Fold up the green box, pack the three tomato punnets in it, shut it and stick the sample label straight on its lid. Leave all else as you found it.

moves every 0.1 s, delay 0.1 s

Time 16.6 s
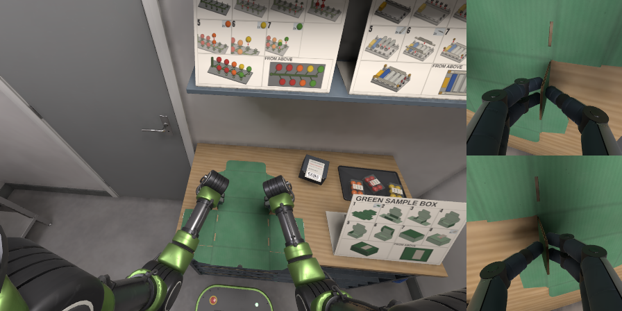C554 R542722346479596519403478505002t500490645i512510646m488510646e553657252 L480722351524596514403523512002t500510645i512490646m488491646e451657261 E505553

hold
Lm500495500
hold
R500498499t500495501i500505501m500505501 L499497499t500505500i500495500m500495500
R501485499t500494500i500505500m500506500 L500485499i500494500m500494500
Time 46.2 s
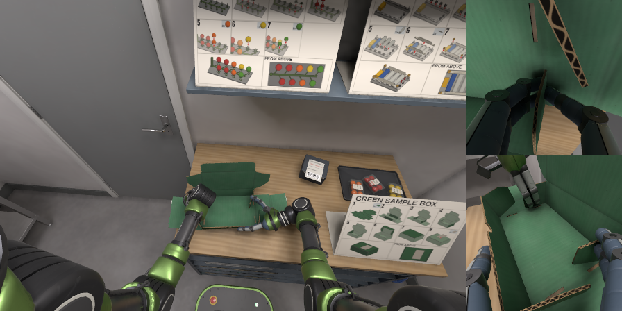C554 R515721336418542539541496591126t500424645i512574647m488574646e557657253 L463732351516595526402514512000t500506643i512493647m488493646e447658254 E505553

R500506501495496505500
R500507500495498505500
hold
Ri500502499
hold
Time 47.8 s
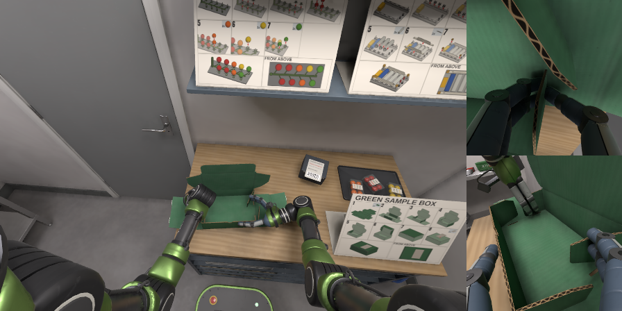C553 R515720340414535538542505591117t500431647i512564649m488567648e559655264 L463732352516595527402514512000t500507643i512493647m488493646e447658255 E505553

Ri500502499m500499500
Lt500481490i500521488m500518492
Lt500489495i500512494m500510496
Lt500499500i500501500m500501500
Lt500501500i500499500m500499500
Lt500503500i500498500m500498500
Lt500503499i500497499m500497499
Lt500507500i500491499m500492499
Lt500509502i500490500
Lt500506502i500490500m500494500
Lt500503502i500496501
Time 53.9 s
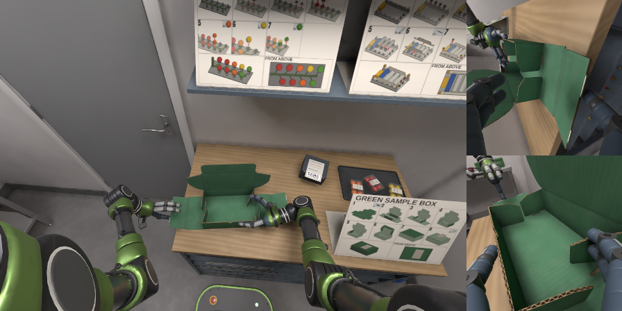C553 R515720340414535538542506590118t500430645i512564648m488567647e560655264 L434722337588547504453589498101t500560646i512441647m488442647e436656265 E505553

Lt500499500i500501500m500501500
Rt500501501 Lt500500499
hold
hold
hold
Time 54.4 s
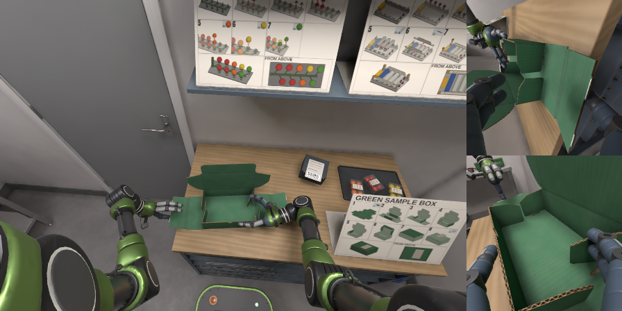C553 R515720340414535538543506590118t500430646i512564648m488567647e559655264 L435722337588547504453588498100t500559645i512442647m488442647e436656264 E505553

L501501502t500500501
hold
Ri500505499
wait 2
R498509496t500501500m500502499
R497509494t500499500i500506499m500503499
R497509494t500498500i500508499m500505500
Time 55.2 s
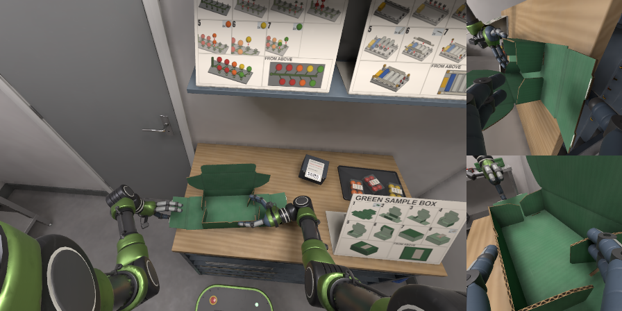C553 R515720340414535538543506590119t500430646i512564648m488567647e559655264 L435722337588547504453588498100t500559646i512442647m488442647e436656265 E505553

Rt500499500i500503499m500501500 L503500501
R500509498t500505501i500499500m500496501 L514500501
R501510501t500508502i500496500m500492501 L524500501
R501510501 L522500501
hold
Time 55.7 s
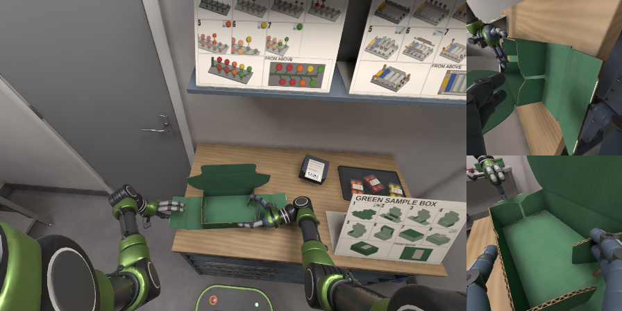C553 R515720339414535538543506590122t500429646i512566647m488570647e559655263 L438722337588547504453588498100t500559646i512442647m488442647e438657263 E505553

Lt500499500
Lt500497500
Lt500496500
hold
L501499500t500495501
L498496500
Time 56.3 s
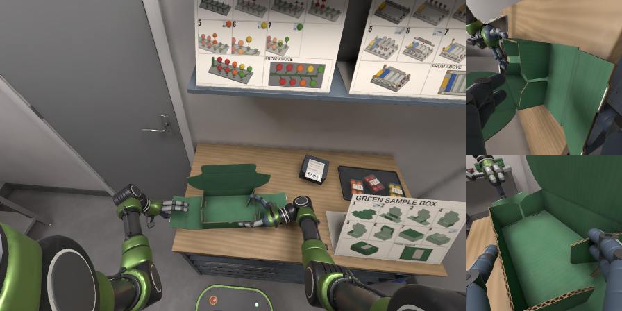C553 R515720340414535538543506590119t500430646i512564647m488568647e560655264 L442722338588547504453588498102t500562645i512442647m488442647e439657262 E505553

L501496500t500494501
L509498500
L518501501
L524502502
L524499502t500497500m500502500
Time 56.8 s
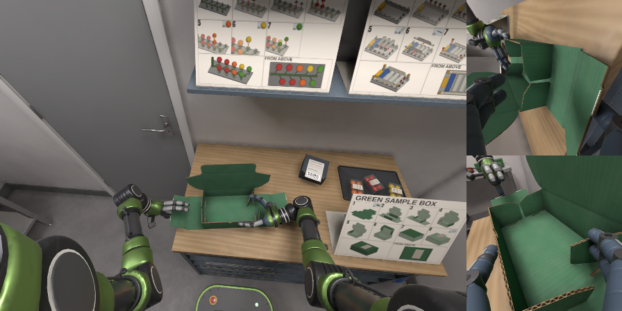C553 R515720340414535538543506590119t500430646i512564647m488568647e559655264 L443721337588547504453588498099t500558645i512442647m488442647e439657261 E505553

L520492501t500493501i500504501m500504501
R500510498 L516483501500500497500m500505501
L515474501501500492500t500498501i500501500m500501500
L517471502501500486500m500499499
L520473502501500481500i500499499
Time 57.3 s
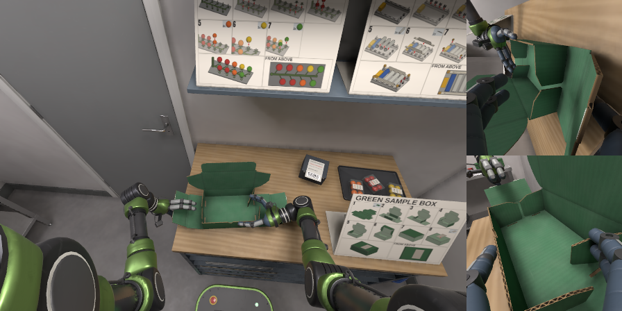C553 R515720340414535538543506590121t500429646i512565647m488569646e560655264 L451716338589545504455589498095t500557645i512445648m488446647e442657258 E505553

L520481502501500478500
L518490501501500475500t500497500m500499500
L515499501501500474500
L513506502501500475500
L511508501500500480500
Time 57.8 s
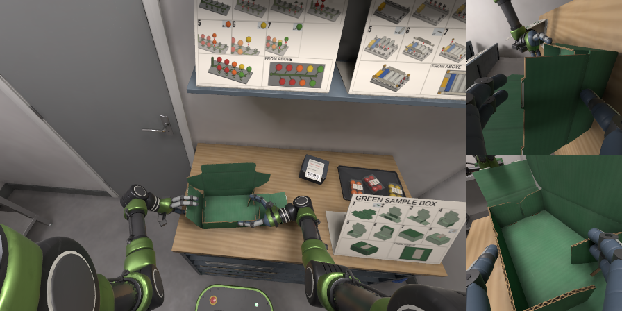C553 R515720340415535538543506590119t500431646i512564647m488568646e559655264 L459708338599515504485599500096t500557645i512444647m488444646e440657261 E505553

L508506501500500488500
hold
hold
Lt500501501
hold
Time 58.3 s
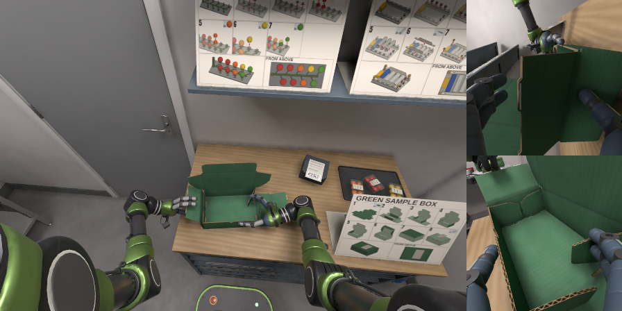C553 R516720340414535538542506590119t500431646i512565647m488569646e560655264 L460710338600499504501600500094t500555645i512444647m488444646e438656266 E505553

Lt500502501
hold
L504500502497500499500t500509500i500494500m500494500
L499495506490500502500t500513500i500492500m500492500
L494493512481500505500t500511500i500495500m500495500
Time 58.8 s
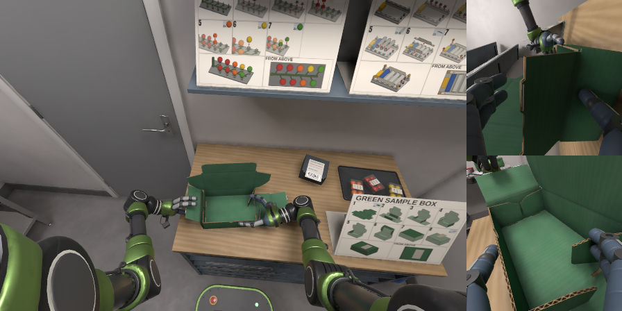C553 R516720340414535538542506590119t500431646i512565647m488569646e560655264 L460710338600499504501600500095t500555646i512444647m488444646e438656266 E505553

L493494518473502509500t500515498i500490500m500490500
L494499521468503512500i500493500m500493500
L496506522467505513500t500512497i500490500m500491500
L498511520469505512500t500508498m500495500
L499511518473504507500t500504500i500497500
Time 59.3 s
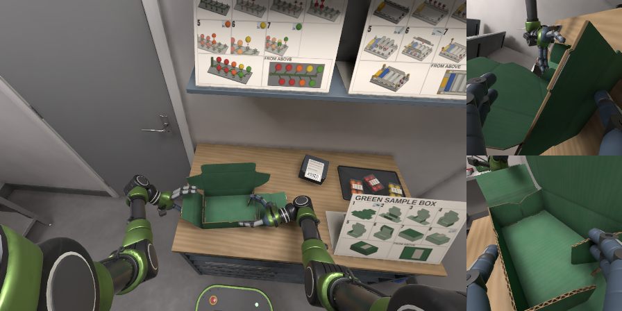C553 R515720340414535538543506590119t500431646i512565647m488569646e559655264 L457709345599513500487592463126t500578644i512429647m488429647e434653278 E505553

L501507513479502501500t500499501m500499500
L503500508487497495500t500496502
L505494503494493491500t500496502
L507493501499492490500t500495503
L509493500500492490500t500495503
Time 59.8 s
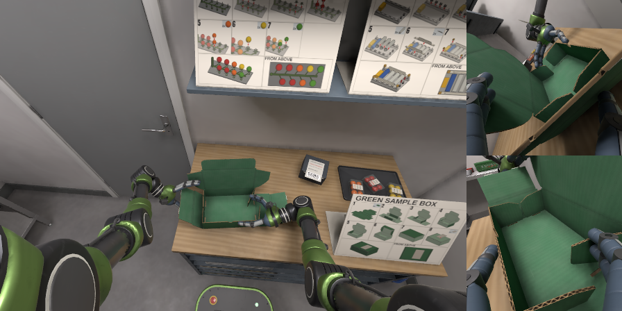C553 R515720340414535538543506590119t500431646i512564647m488568646e559655263 L458711349599512495487578439126t500581644i512426647m488428647e429645293 E505553

L509495500500493491500t500494502m500498499
L508496497505494493500t500494502i500501500m500499500
L506495489519497496500t500492502i500503501m500503501
L505492481532499499500t500491503i500504502m500504502
L505495474543499500500m500504501
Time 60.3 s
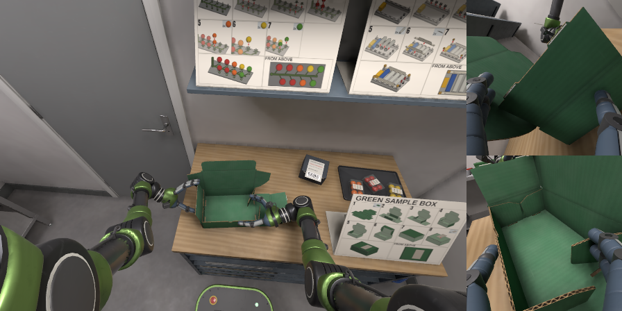C553 R515720340415535538543506590119t500431646i512565647m488568646e560655263 L460708348600501504502583445126t500577645i512427647m488427647e431648287 E505553

L505501471548499499500
L505504476539499499500i500502500
L505504486524499499500m500501500
hold
hold
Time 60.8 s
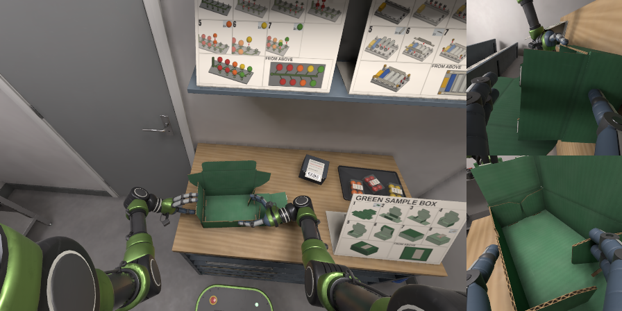C553 R516720340415535538543506590119t500432646i512566647m488569646e560655264 L461708339600500505500600497121t500569648i512432649m488432648e438656265 E505553

Lt500499500
hold
Lt500499500
Li500501500
Lm500501500
hold
Lt500498500
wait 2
Li500501500m500501500
Lt500498501
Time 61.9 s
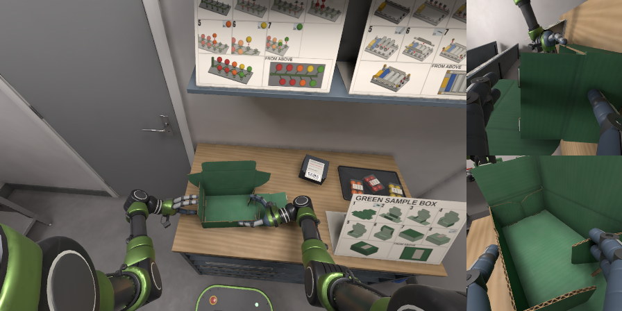C553 R515720340415535538543506590119t500432646i512565647m488569646e560655264 L461708338600499505501600500117t500568647i512434649m488435648e439656264 E505553

Lt500497501
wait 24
Rt500505501i500497501m500494502 L499505503500501490500t500499500i500499499m500499499
Rt500503501i500499501m500495502 L496509505501502483500
Rt500501500i500501500m500497501 L496514505501502480500t500498501i500501500m500500499
R499509497t500498499i500502500m500499501 L499515504501501483500t500499500i500501500
Ri500502500 L504514502500500491500t500499500i500502500m500502500
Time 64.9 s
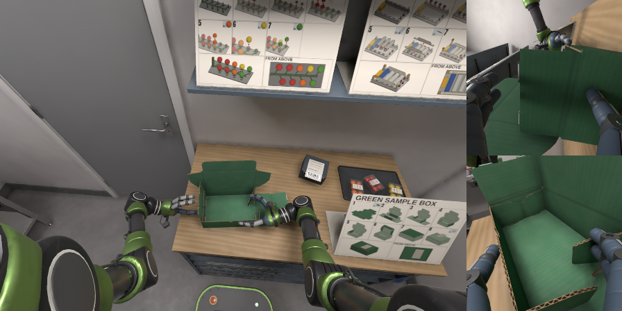C553 R515720340415535538543506590119t500432646i512567647m488570646e560655264 L459710340599486503514599500115t500566647i512433648m488434648e434654273 E505553

Rm500497501 L508511500500500499500i500501500m500501500
Ri500502499 L512506499500500509500t500502499i500502500m500502500
Rm500496501 L515501499500501518500t500502499i500502500m500502500
Rm500495502 L516498499500500524500t500504498i500501499m500501500
L518498499499500530500t500502499i500501500m500502500
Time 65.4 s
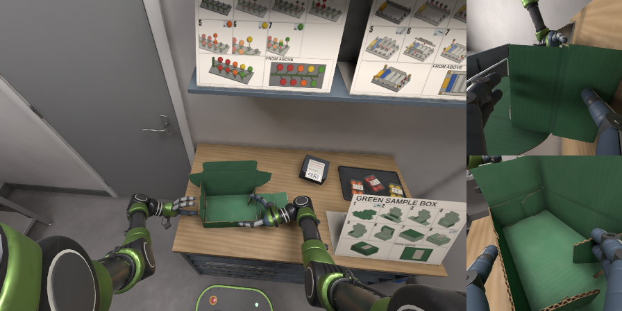C553 R516720340415535538543506590123t500430645i512568647m488571645e560655263 L460714340599490503510599500106t500560648i512436648m488437648e434654274 E505553

Rm500494502 L518499500499500536500t500500499i500502500m500502500
Rm500494502 L513499500499500530500t500498500m500502500
Ri500503499m500493502 L507499501500500518500i500504500m500503500
Rt500501500i500504499 Lt500498500
Li500504500m500503500
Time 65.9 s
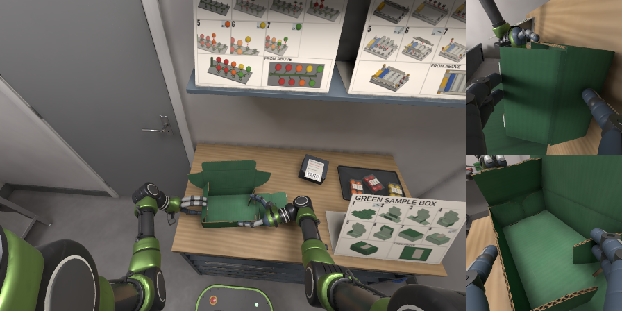C553 R515720340415535538543506590122t500429645i512567647m488571646e559655263 L465714340595531503469595499105t500560647i512437647m488439647e442657259 E505553

Rm500492503 Lm500503500
Rt500502501i500505499 L500501500t500498499i500504500m500503500
Rm500491503 Lm500503500
Lt500498499i500503500m500504500
Ri500505499m500490503 Lt500497500i500504500m500505500
Lt500496500i500505500m500505500
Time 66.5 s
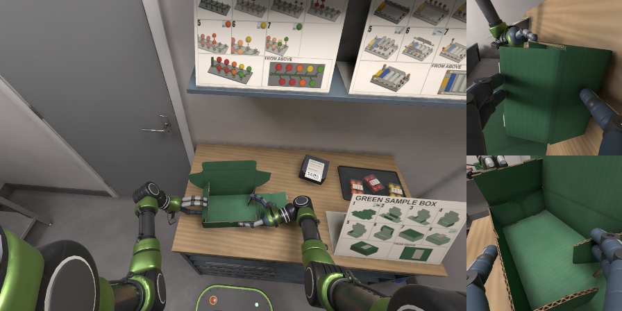C553 R515720340415535538543506590122t500430645i512567647m488571646e559655263 L465714340595533503467595499097t500557646i512442647m488442647e442657259 E505553

Ri500506498m500489503 Lt500496500i500505500m500505500
Ri500506498
Rm500489503
Rm500488504
Ri500507498 L498497501500500490500
Rt500502501m500487504 L493490501500500473500t500501500i500499500m500501500
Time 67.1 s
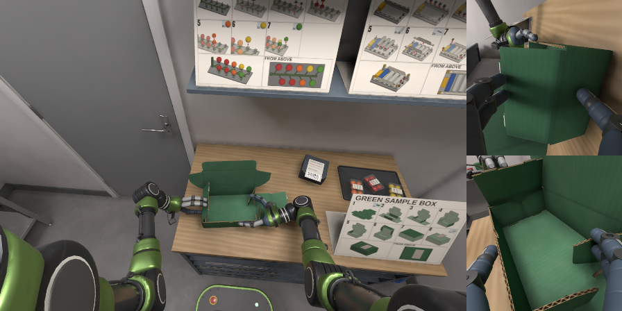C553 R515720340415535538543506590122t500430645i512567647m488571646e559655263 L465714340595532503468595499091t500552646i512443647m488446647e442657259 E505553

L489491501501500463500t500497500i500499500m500505500
Ri500508497 L486499502501500463500t500499500i500501500m500501500
Rm500486503 L491506502501499472500t500485500i500511500m500508500
Rt500502500 L497509501501499484500t500475499i500519500m500515500
Rt500503501i500501500m500493502 L505507500501500500500t500474499i500518500m500516500
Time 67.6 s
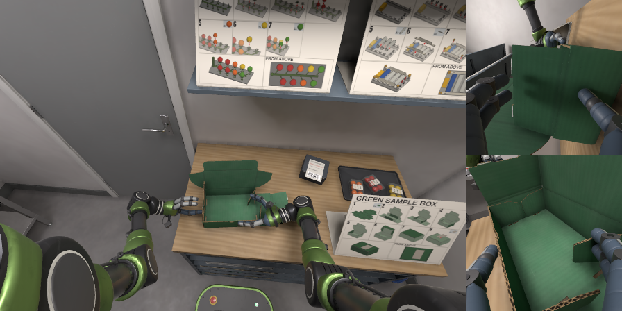C553 R516720340415536538543506590122t500430646i512568647m488571646e560655263 L461713340599489503511599500083t500551645i512450647m488452647e435654271 E505553

Rt500505502i500497501 L510502500500500515500t500472495i500521498m500521497
Rt500503501i500499500m500496502 L514499500499500528500t500504501i500502500m500501500
L517498500499500538500t500513502m500495500
Rt500503500i500498500 L518498500499500544500t500518503m500493501
L520500500499500546500t500515502m500496501
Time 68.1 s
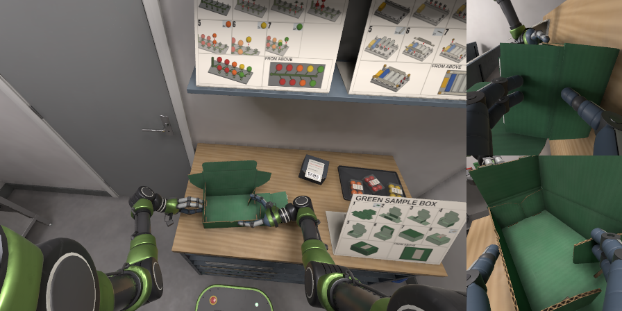C553 R515720340415536538543506590121t500432646i512568647m488572646e560655263 L464714340598520503480598499054t500535645i512463647m488464646e440656265 E505553

L519501501499500545500t500507501i500501500m500499501
Ri500498501 L516503502499500542500t500502500i500501500
Rt500501500m500496501 L513504502500500539500t500489498i500506499m500506499
Ri500499500 L511506502500500535500t500478496i500513498m500513498
L508505502500500527500t500471493i500519496m500520496
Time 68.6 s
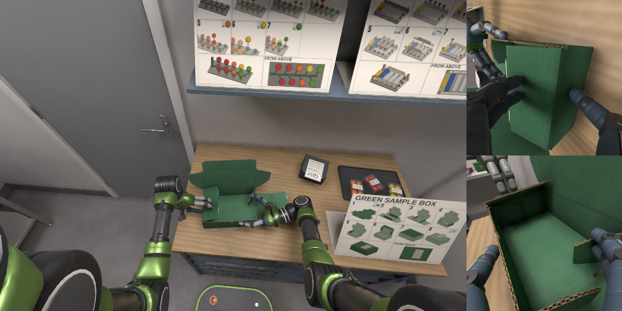C553 R515720340415536538543506590121t500432645i512568647m488571646e559655263 L470716340568573502427568498057t500539645i512465646m488464646e445658254 E505553

Rt500500501m500497501 L505504502500500516500t500481496i500514498m500515498
Lt500486498
Ri500499500 Lt500494500i500500501m500500501
Rt500501500 Lt500499501i500495502m500496502
hold
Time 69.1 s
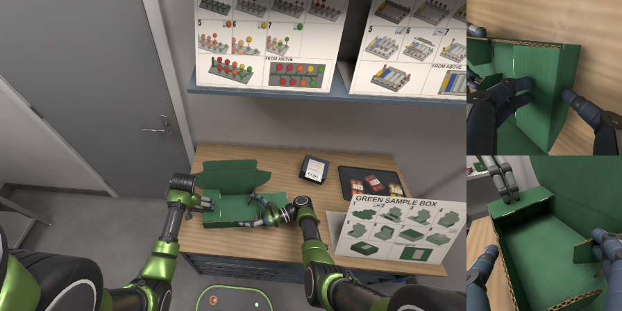C553 R515720340415536538543506590122t500431646i512568646m488572645e560655263 L470718340553585502415553497037t500531645i512476645m488477645e446658254 E505553

Lt500498500i500497501m500495501
Lt500498500i500498500
Lt500499500i500498500
L503502501501500502500t500499500
L506506499504499510500t500499500i500501500m500501500
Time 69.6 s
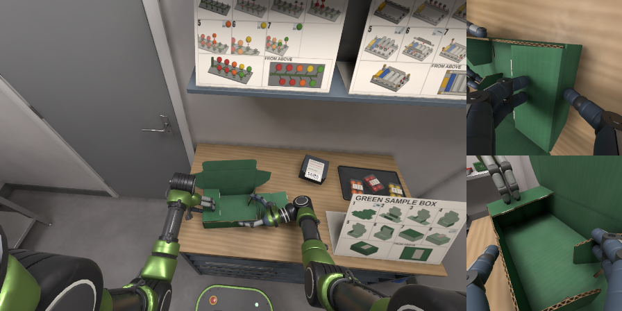C553 R515720340415536538543506590122t500431646i512568646m488572645e559655263 L470718340553585502415553497046t500534645i512471646m488471646e446658254 E505553

L508511497506498518500t500501500i500499500m500499500
L509516498505498524500
L508519499502498526500t500499500i500500501m500501500
L504520501501499524500t500493499i500505499m500505499
L501519501500499521500
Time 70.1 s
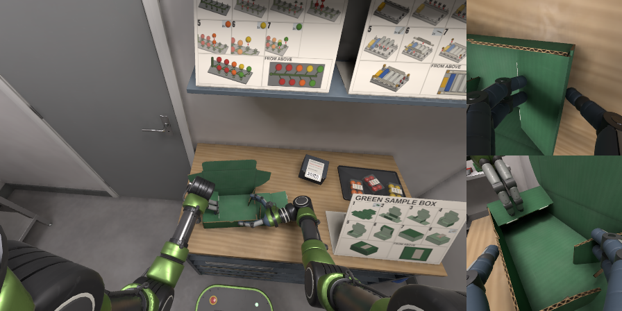C553 R515720340415536538543506590122t500431646i512568646m488572645e559655263 L472723339527596507404527497049t500536645i512469647m488471646e447658254 E505553

L498518501500499518500i500505499
L497516501499499515500t500495499
L496513501499500511500t500495500i500503501m500502501
L494510500499500507500m500503500
L493507500500500505500t500497500i500503500
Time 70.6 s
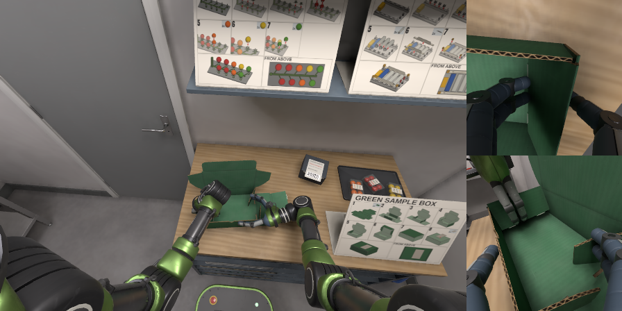C553 R515720340415536538543506590122t500431646i512568646m488571645e559655263 L470729339504600507400505496036t500528644i512475646m488475646e450657259 E505553

L492505500500499504500t500497500i500504500m500504500
Lt500497500
hold
L497502500500500501500
hold
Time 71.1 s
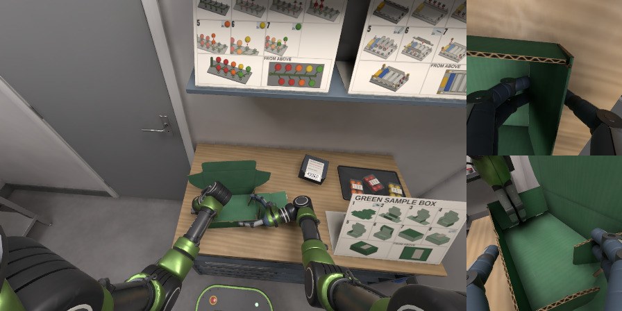C553 R515720340415535538543506590122t500431646i512568646m488571645e559655263 L468730339501600507400501495032t500524644i512475646m488476646e450657260 E505553

hold
hold
hold
hold
hold
hold
hold
Lm500504499
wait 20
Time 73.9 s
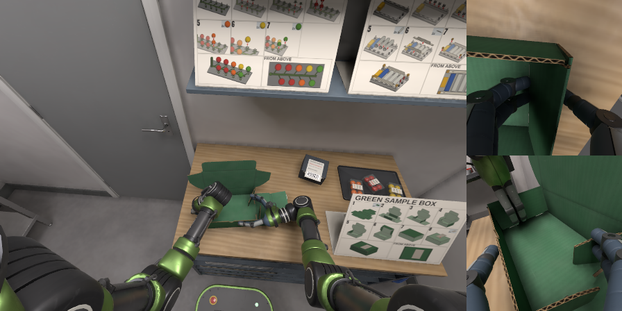C553 R515720340415535538543506590122t500431646i512568646m488571645e559655263 L468730339500600507400501496032t500524644i512475647m488476646e450657260 E505553

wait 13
Li500504499
hold
hold
hold
L497502500500500499500
L494501500502500494500
L491500499504501489500
L491500499505502484500i500505499
Ri500501500 L492500499504502483500t500499500m500506499
L495499499503501488500t500498499i500508498m500508498
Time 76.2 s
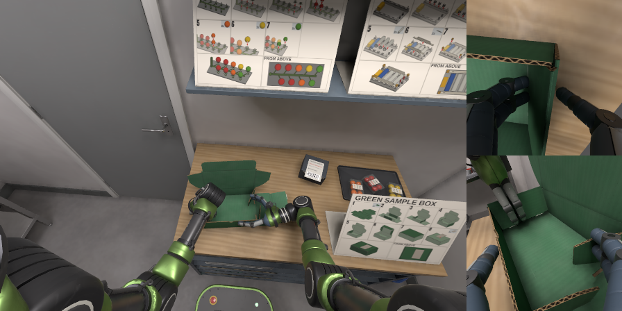C553 R515720340415535538543506590121t500431646i512567646m488571646e558655263 L467730339511599511401512497034t500524644i512473647m488474647e447658255 E505553

Lt500497499i500509498
Lt500497499i500510498m500509498
L497500500500500499500t500495499i500511498m500511498
Lt500495499i500512497m500512497
Lt500495499i500513497m500512497
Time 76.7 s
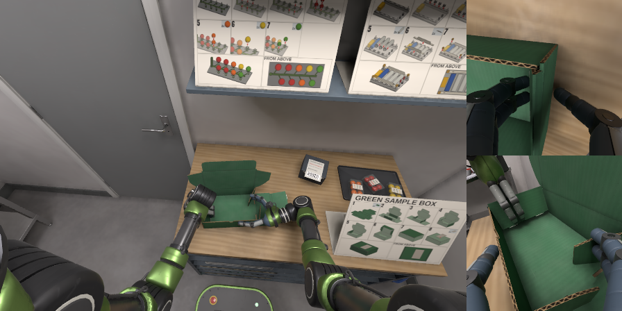C553 R515720340415535538543506590121t500431646i512567647m488571646e559655263 L467730339522597513403522498028t500520643i512474647m488476647e446658251 E505553

Lt500495498i500514496m500513496
Lt500494498i500514496m500514496
Lt500494498i500514496m500514496
Li500515496m500514496
Lt500494498m500514495
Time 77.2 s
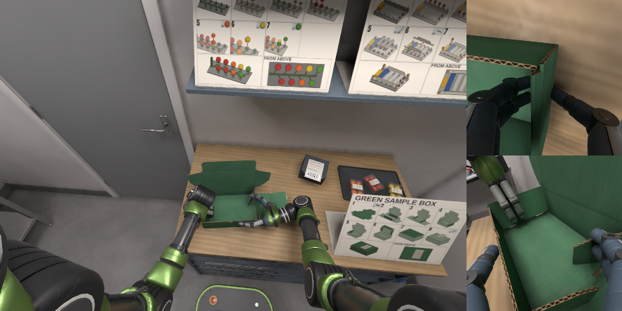C553 R515720340415535538543506590121t500431646i512567647m488571646e559655263 L467730339522597513403523498021t500516642i512477647m488478647e446658251 E505553

Lt500493498i500515495m500515495
Lt500492497i500516495m500515495
R497507496 Lt500491497m500516495
R497498496 Li500517494m500516494
R498488496494498501500 L497499500t500490496m500517494
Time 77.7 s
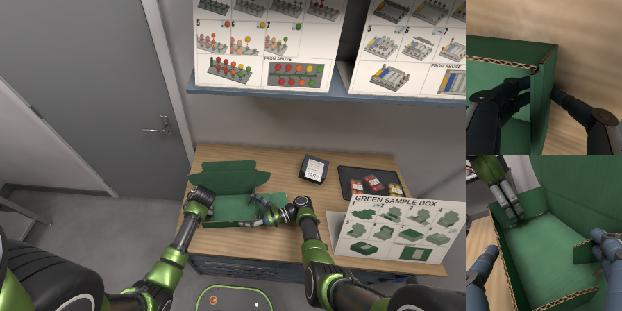C553 R515720340415535538543506590121t500431646i512567647m488571646e559655263 L467730339522597513403523498019t500515642i512478647m488479647e446658251 E505553

R498477496500494499500t500499500i500501500m500497501 Lt500487495i500519493m500518493
R496468498510489497500t500505500i500495500m500493501
R490466498522483492500t500505500 Lt500485494m500517494
R481468499532479489500t500510500i500490500m500490500 L499499497500501500500t500484493i500518493
R469475500536478485500t500511500i500488500m500489500 L493500494500503500500t500483493m500518493
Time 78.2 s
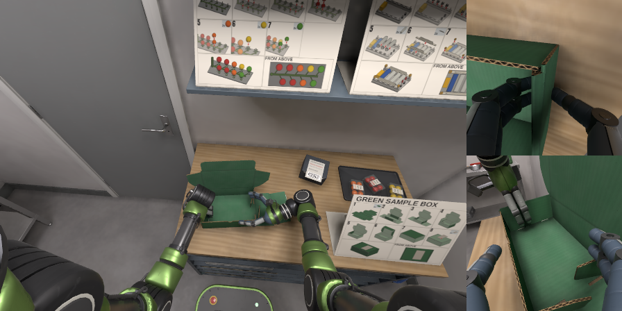C554 R514711338413537532533497594113t500435646i512564647m488565647e558656258 L466730338522597513403522498017t500516642i512482647m488482646e446658250 E505553

R459482501537478484500t500511500i500488500m500489500 L487500489500505500500
R452485503537478484500t500511500i500488500m500488500 L481500485500507500500t500484493i500518492m500518492
R449486505537477484500t500511500i500488500m500488500 L478500482501508499500
R447488507537476485500t500511500i500488500m500489500 L478500483501507499500
R445491508537475485500t500511500i500488500m500488500 L482500485500506500500
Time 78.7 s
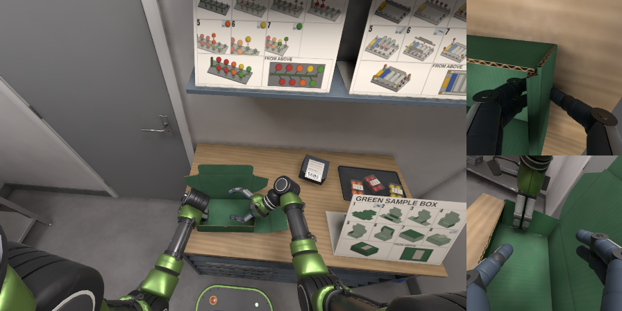C554 R497703339412542524496444583079t500451646i512547647m488548647e553656255 L461730334523597511403522505014t500513642i512483646m488483646e444658244 E505553

R444496508536474485500t500511500i500488500m500488500 L489499491500504500500
R443502509534473485500t500512500i500488500m500488500
R443509509532471484500t500512500i500488500m500488500 L499500498
R444516508530469483500t500506500i500495500m500495500
R445521506528468481500t500506500i500495500m500495500
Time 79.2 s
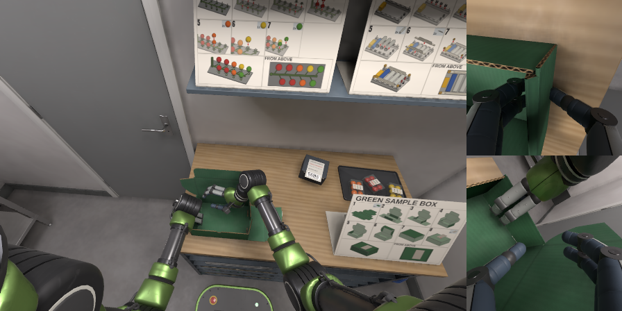C554 R473703343415551513455418535045t500469646i512529647m488531647e545654262 L456730331523597510403522511013t500513641i512483646m488483646e444658240 E505553

R452523504524471482500t500506500i500495500m500494500
R468520502515480487500t500506500
R485519500t500506500i500495500m500494500
R496520499t500506500i500495500m500494500
R500522499501500500500t500506500i500495500m500494500 L502500499
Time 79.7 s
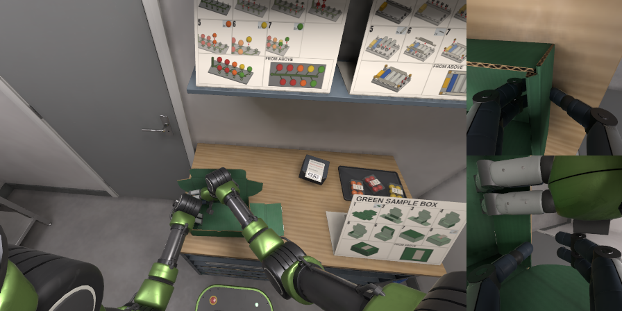C554 R456712345425567501434426490028t500477646i512522647m488523647e534649271 L457730330523597510403522511013t500513641i512483646m488485646e444658239 E505553

R501523499t500505500i500495500m500494500 L502503499500500501500
R500521499t500505500i500495500m500494500 L502507499500500502500i500517494m500513495
R500515498t500504500i500495500m500494500 L502509499501500503500
R500509498t500503501i500498500m500499500 L503510499t500484493i500513495m500509497
Rt500503501i500497499 L503508499500501502500
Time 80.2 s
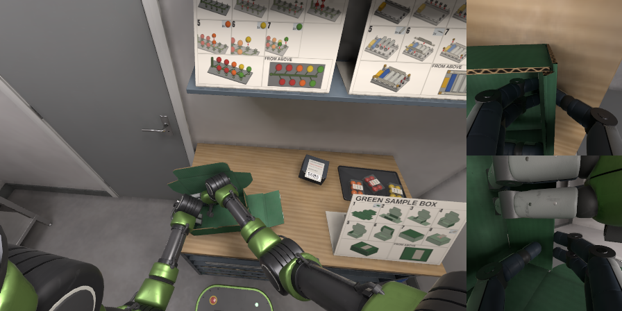C553 R455720346425566502434426489014t500488644i512520648m488518648e532648273 L456732331522597510403521510007t500513641i512488644m488490644e444658240 E505553

Rt500503501m500497498 Lt500487495i500513495m500510496
Rt500503500 L504507499
Rt500504500
Rt500505498i500490497m500490497
Rt500514493i500482494m500483494
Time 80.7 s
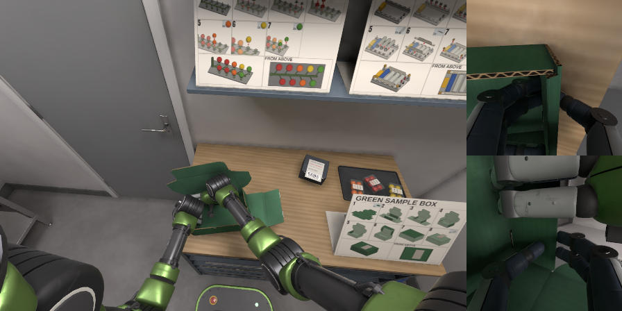C553 R456720346425567502434426489014t500492645i512523648m488521648e532648274 L456732331520597511402519510004t500512641i512490643m488493643e444658241 E505553

R503502498499499500500t500521487i500475490m500476491 L503505499501496501500
R508500498499498500500t500522486i500475490m500476490 L503504499503491503500
R513499498499497500500t500519489 L504503499505490505500
R516499498499497500500t500513493 L504503499507492507500t500485494i500512495m500511495
R515495499500496500500t500506497i500482493m500483493 L503503499506496506500
